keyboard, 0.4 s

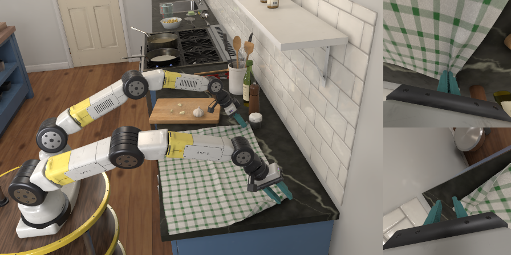R 255 882 965, 57 82 6, -82 55 18, 33. L 184 908 1516, 53 85 6, -10 0 99, 3. Camera 939, -4 51 86, 100 7 0

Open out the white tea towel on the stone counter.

R> a28 r26 w23 j6 L> z2
